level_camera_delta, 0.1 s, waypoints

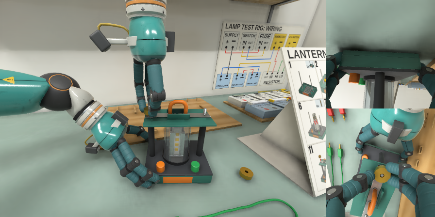R -25 103 238, 0 100 0, -36 0 93, 16, tips 0 -16 144, 12 16 146, -12 17 146. L -29 234 240, 72 69 1, -1 0 100, 103, tips 0 60 146, 12 -60 147, -12 -60 147. Base. Head -16 24. Camera 1078, 0 41 91, 100 0 0

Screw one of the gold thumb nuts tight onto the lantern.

R499500501500612500486t500501500i500501500m500501500 L499500500499501500485t500463499i500532500m500532500 B499500500 E504500
